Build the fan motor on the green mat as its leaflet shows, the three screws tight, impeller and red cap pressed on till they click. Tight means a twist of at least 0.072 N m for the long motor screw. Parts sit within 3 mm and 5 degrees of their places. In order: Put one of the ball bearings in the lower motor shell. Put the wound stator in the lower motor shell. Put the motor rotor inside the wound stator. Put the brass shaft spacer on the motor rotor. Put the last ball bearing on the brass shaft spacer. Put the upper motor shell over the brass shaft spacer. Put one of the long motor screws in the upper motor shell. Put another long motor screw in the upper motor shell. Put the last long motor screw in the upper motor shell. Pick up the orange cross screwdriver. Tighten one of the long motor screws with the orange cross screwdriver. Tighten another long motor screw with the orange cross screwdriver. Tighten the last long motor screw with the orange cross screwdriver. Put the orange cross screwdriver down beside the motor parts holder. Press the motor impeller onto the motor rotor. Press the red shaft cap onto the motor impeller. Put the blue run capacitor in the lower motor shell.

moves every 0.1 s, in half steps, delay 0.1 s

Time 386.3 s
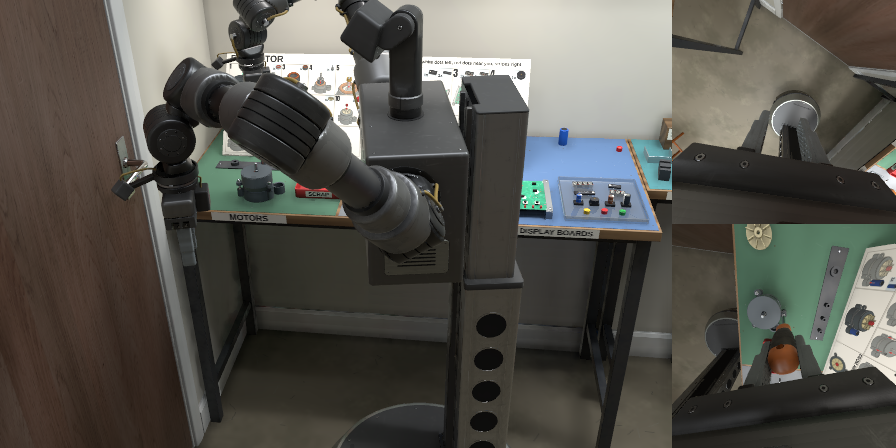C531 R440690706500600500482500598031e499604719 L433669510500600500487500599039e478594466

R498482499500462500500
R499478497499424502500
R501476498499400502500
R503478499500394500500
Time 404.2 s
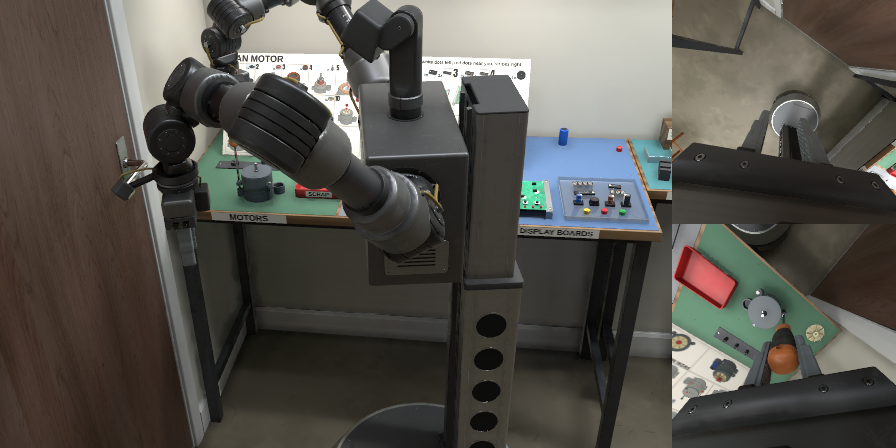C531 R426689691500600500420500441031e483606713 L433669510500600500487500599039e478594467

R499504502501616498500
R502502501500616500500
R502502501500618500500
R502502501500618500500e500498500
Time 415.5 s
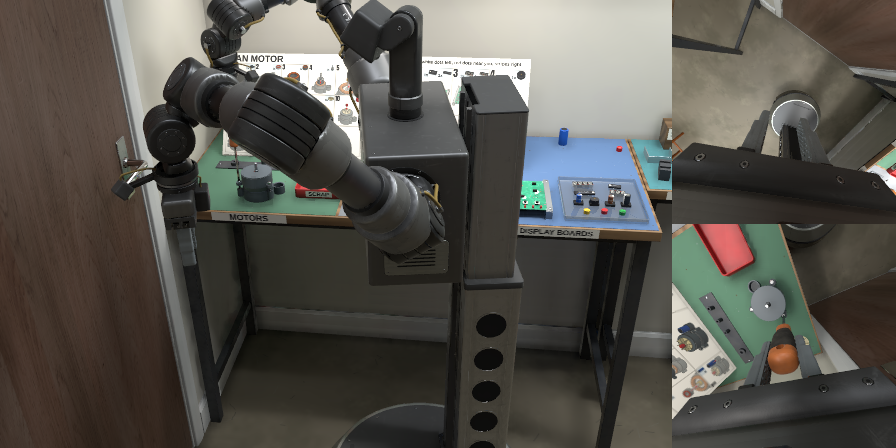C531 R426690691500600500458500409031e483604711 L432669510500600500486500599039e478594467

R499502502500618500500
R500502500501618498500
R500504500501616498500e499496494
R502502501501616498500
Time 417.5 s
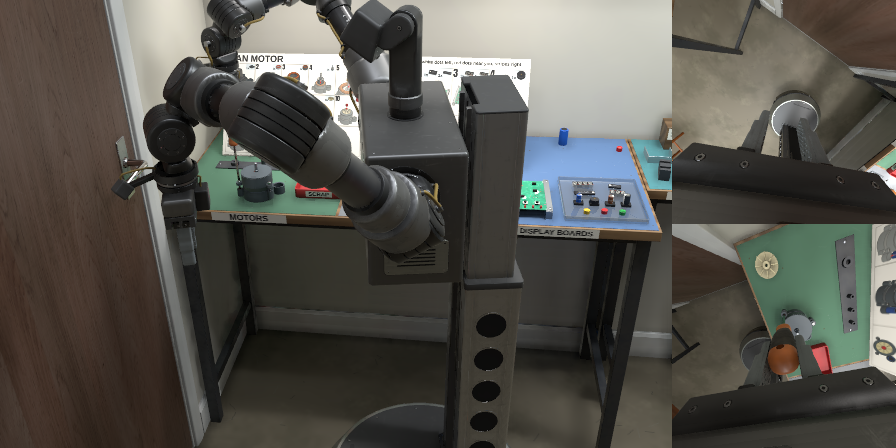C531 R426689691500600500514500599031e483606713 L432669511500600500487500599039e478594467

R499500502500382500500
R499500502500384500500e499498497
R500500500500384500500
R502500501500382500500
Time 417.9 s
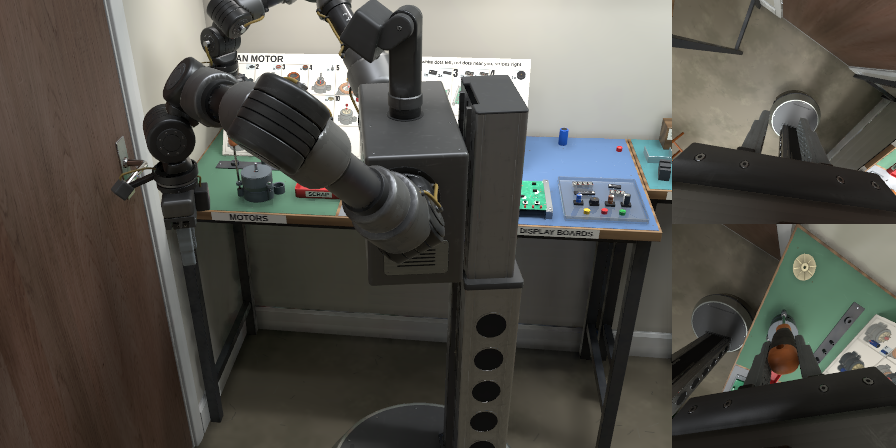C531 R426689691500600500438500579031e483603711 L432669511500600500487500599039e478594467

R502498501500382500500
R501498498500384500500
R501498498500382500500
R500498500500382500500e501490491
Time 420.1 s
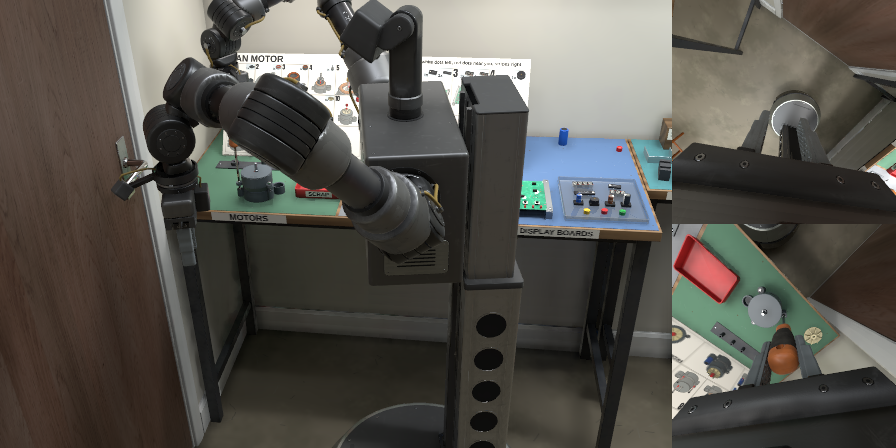C531 R426690691500600500428500430031e483601709 L432669510500600500487500599039e478594467

R499506502500542500500
R501504503500540500500
R501504503500540500500
R502504501500540500500
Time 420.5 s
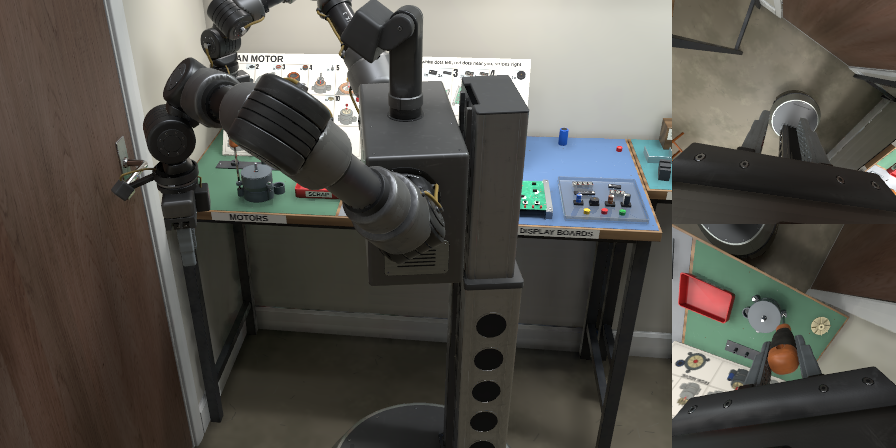C531 R426690691500600500411500454031e483602710 L433669510500600500487500599039e478594467

R500504500501540498500
R500504500501540498500
R500504500501540498500
R502504501500540500500
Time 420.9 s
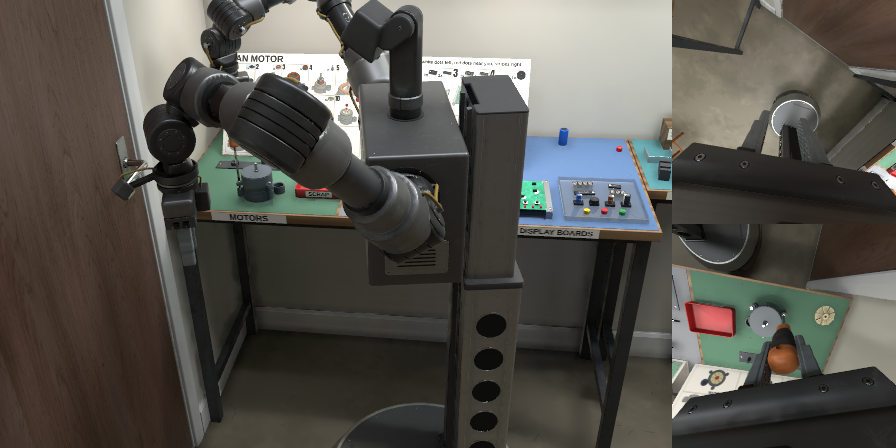C531 R426690691500600500402500480031e483603710 L433669510500600500486500599039e478594467

R501504503500540500500
R501504503500540500500
R501504503501540498500
R502504501501540498500
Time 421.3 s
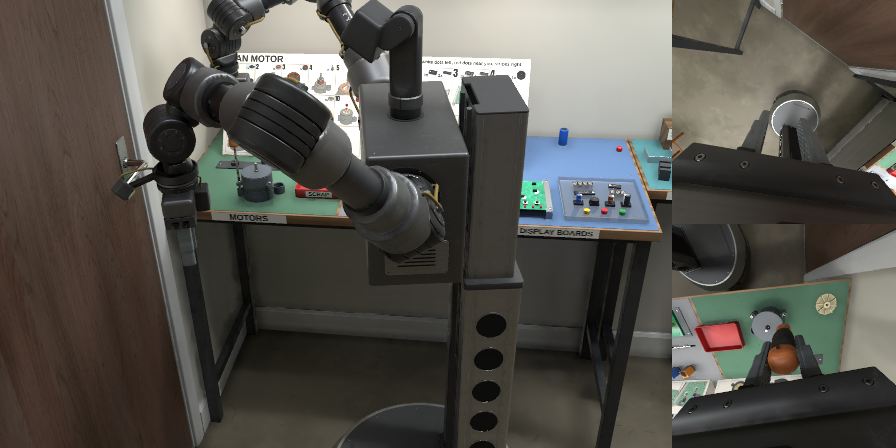C531 R426690691500600500400500507031e483604711 L433669510500600500487500599039e478594467

R502504501501540498500e495512509
R502504501500540500500
R502504501500540500500
R500504500500540500500
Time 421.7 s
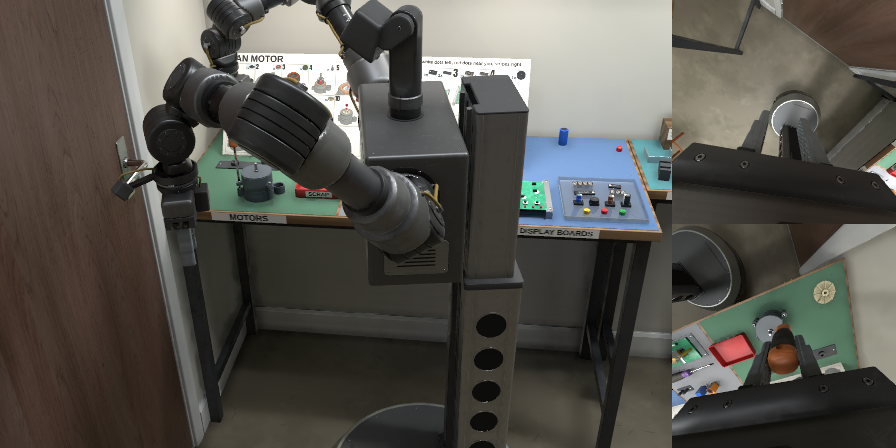C531 R426690691500600500406500533031e483605712 L432669510500600500487500599039e478594467

R500504500501540498500
R500504500501538498500
R502504501498540499500
R502506501498538499500
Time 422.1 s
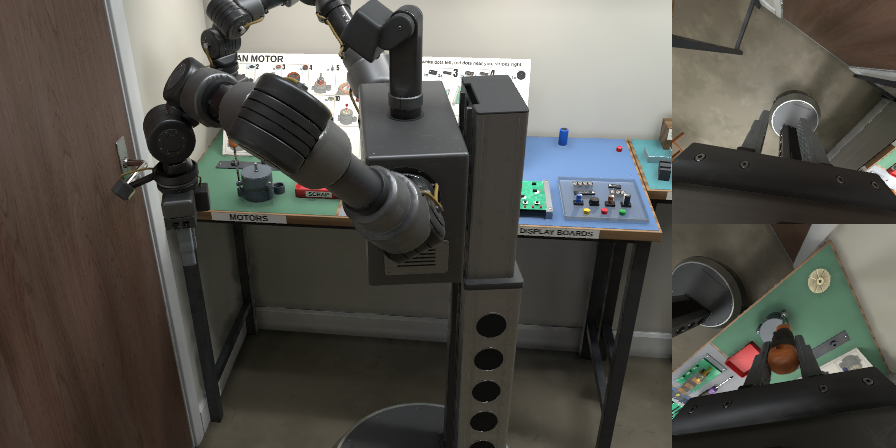C531 R426690691500600500418500557031e482606713 L432669510500600500487500599039e478594467

R502506501498530499500
R500506500500522500500
R500500500500496500500
hold
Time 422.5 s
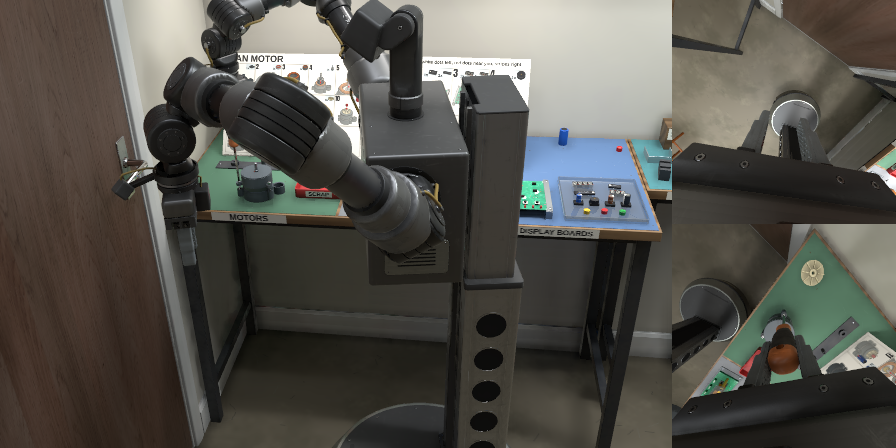C531 R426690691500600500431500573031e482606713 L433669510500600500487500599039e478594467

hold
R500500500
hold
R500500500500502500500
R500500500500510500500
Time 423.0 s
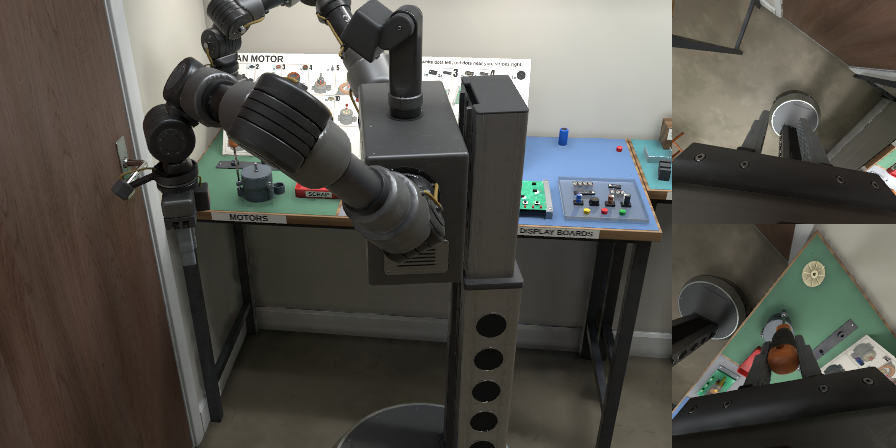C531 R426690691500600500428500569031e483606713 L432669511500600500487500599039e478594467

R500500500500516500500
R500500500500514500500
hold
hold
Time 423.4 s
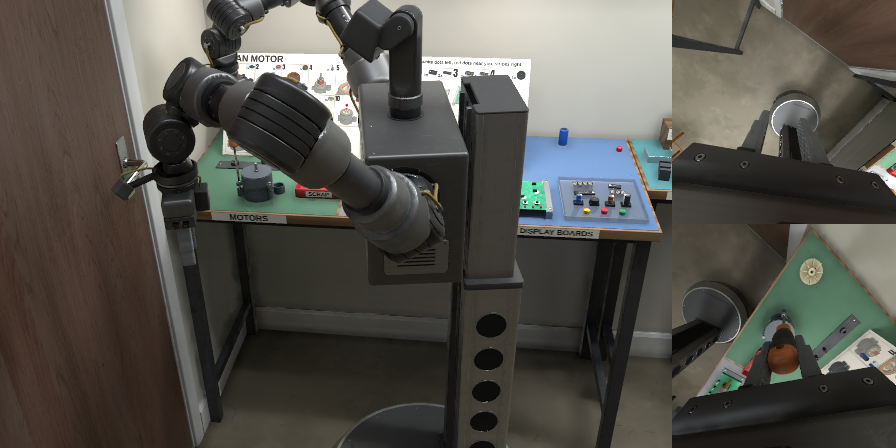C531 R426690691500600500433500575031e482606713 L432669511500600500487500599039e478594467

hold
hold
R500502500
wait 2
R500502500500516500500
R500502500500528500500
R500502500500524500500
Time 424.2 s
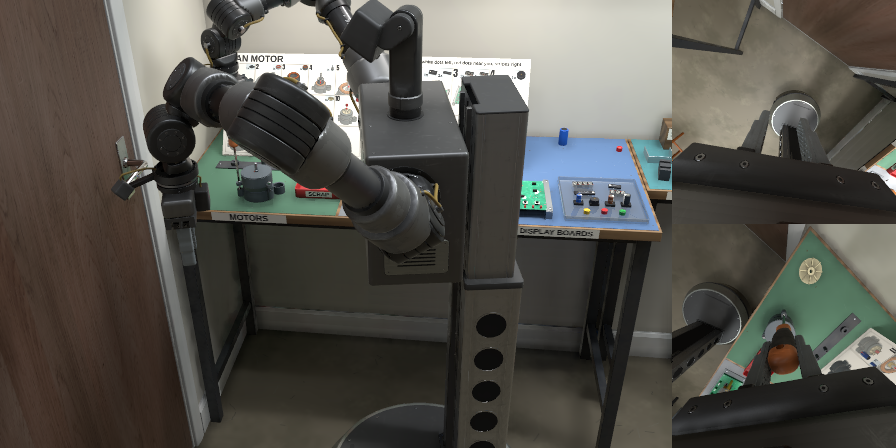C531 R426690691500600500436500577031e482606713 L432669510500600500487500599039e478594467

hold
hold
hold
R500502500500508500500
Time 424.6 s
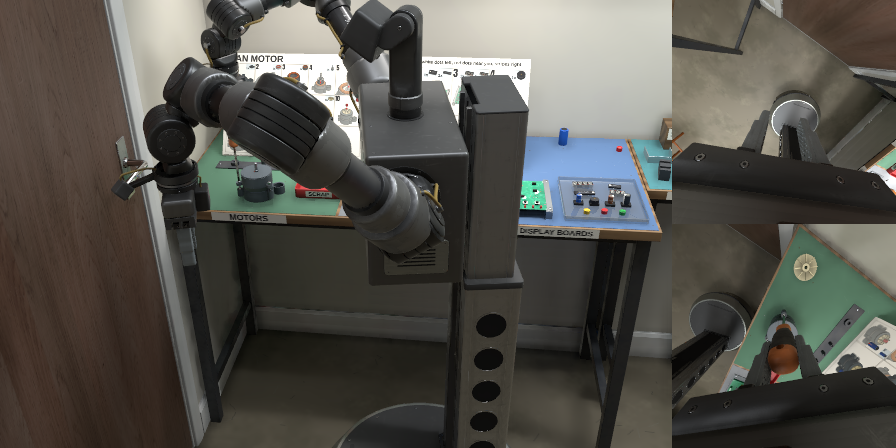C531 R426690691500600500444500583031e482607713 L432669510500600500487500599039e478594467

R499502502500512500500
hold
hold
hold
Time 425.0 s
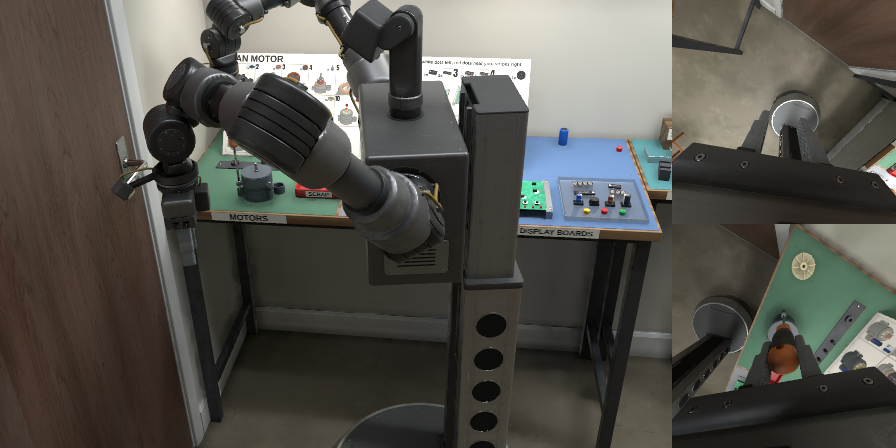C531 R426690691500600500449500586031e482607713 L432669510500600500487500599039e478594467

R500496500
R500488500500494500500
R500478500500460500500
R500472500502422501500
R503474499502396501500
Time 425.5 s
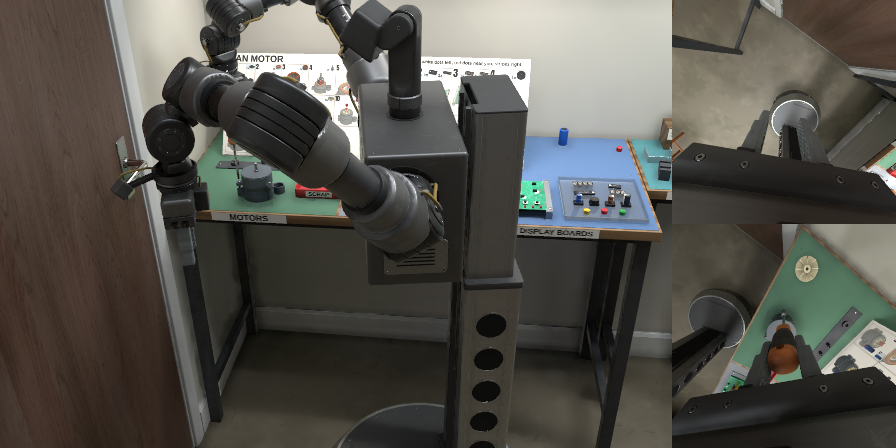C531 R425687691500600500435500576031e483605713 L432669511500600500487500599039e478594467

R503478499500390500500
R508482498500390500500e513486494
R514488497500388500500
R520494494500388500500
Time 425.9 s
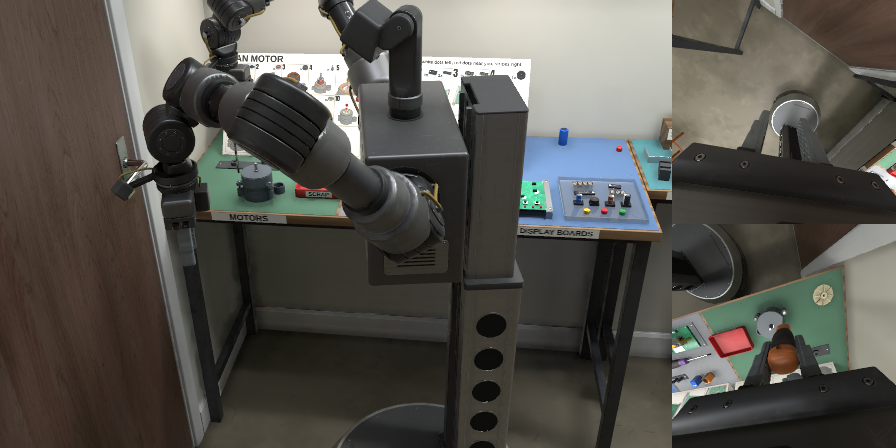C531 R427683691500600500401500512031e485601710 L432669510500600500487500599039e478594467

R521496492500390500500
R522498490500390500500
R520498491500388500500
R521498492500390500500
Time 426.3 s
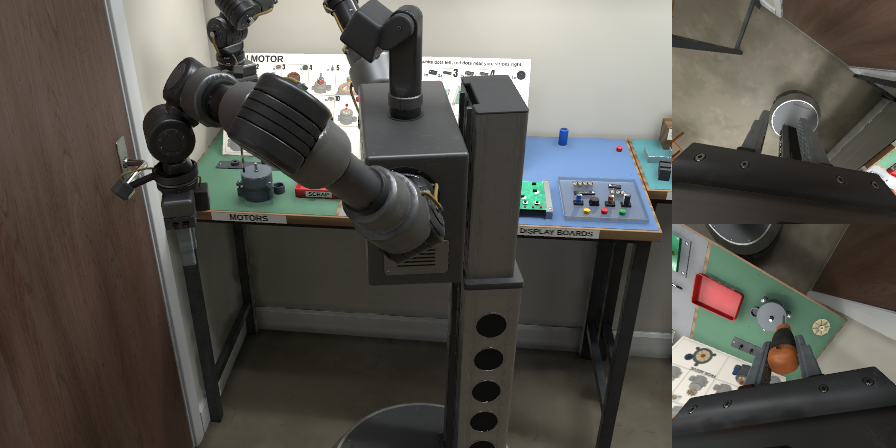C531 R431683689500600500420500440031e489599710 L432669510500600500487500599039e478594467

R521498492500390500500
R523500493500390500500e517496503
R523500493500388500500
R522500495498390499500
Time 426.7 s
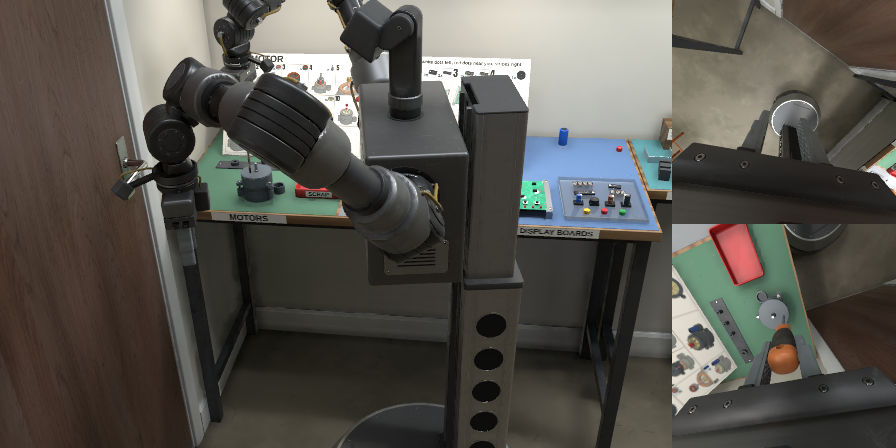C531 R435683688500600500483500401031e492597709 L432669510500600500487500599039e478594467

R522498495498390499500
R524500496500390500500
R523500498500390500500
R522500499500388500500
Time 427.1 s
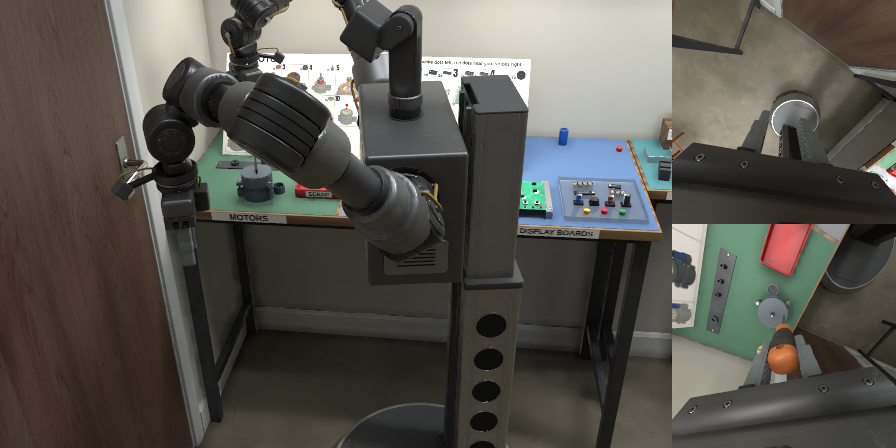C531 R439683687500600500556500417031e496595710 L432669511500600500487500599039e478594467

R522498499500390500500
R523500498500390500500e517498506
R523500498500388500500e517500506
R520502498500388500500e515502507
